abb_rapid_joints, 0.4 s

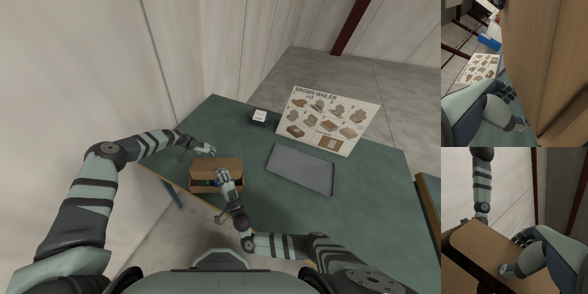R joints 23 25 87 98 -72 -11 -150, 439 13 995, 86 47 -20, 21 3 98, 48, tips 11 9 104, 18 71 105, 3 70 105, -11 70 102. L joints 89 22 54 60 11 -37 -117, 596 73 922, 15 -13 -98, 0 99 -13, 47, tips 12 -9 104, 17 -69 105, 3 -69 105, -10 -70 102. Torso joints 829. Base. Head 0 50. Camera 132 0 1558, 64 0 -77, 0 -100 0
T_ROB_R: MoveAbsJ [23.2,25.0,87.3,98.4,-71.7,-11.0,-150.0], vmax, fine, tool0;
T_ROB_R: g_MoveTo 48.3;
T_ROB_R: Set_thumb [11.3,9.4,104.3];
T_ROB_R: Set_index [17.7,71.0,105.3];
T_ROB_R: Set_middle [3.2,69.6,104.9];
T_ROB_R: Set_ring [-11.0,69.8,102.3];
T_ROB_L: MoveAbsJ [89.2,21.8,54.0,59.9,11.1,-37.4,-116.7], vmax, fine, tool0;
T_ROB_L: g_MoveTo 46.9;
T_ROB_L: Set_thumb [12.3,-9.3,104.4];
T_ROB_L: Set_index [17.2,-68.6,105.3];
T_ROB_L: Set_middle [3.1,-69.0,105.0];
T_ROB_L: Set_ring [-10.5,-69.6,102.3];
Set_torso [828.9];
Set_base [0.0,0.0,0.0];
Set_head [0.1,50.0];

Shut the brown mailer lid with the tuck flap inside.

T_ROB_R: MoveAbsJ [19.5,22.4,92.2,90.8,-70.5,-22.8,-148.4], vmax, fine, tool0;
T_ROB_R: g_MoveTo 45.7;
T_ROB_R: Set_thumb [10.4,10.7,104.4];
T_ROB_R: Set_index [17.8,68.7,105.3];
T_ROB_R: Set_middle [3.3,69.2,104.8];
T_ROB_R: Set_ring [-11.0,70.0,102.3];
T_ROB_L: MoveAbsJ [89.2,21.7,54.0,59.8,11.1,-37.5,-116.7], vmax, fine, tool0;
T_ROB_L: g_MoveTo 47.0;
T_ROB_L: Set_thumb [12.6,-9.8,104.0];
T_ROB_L: Set_index [17.2,-68.8,105.3];
T_ROB_L: Set_ring [-10.4,-69.3,102.3];
Set_base [0.0,0.1,0.0];
Set_head [0.0,49.9];
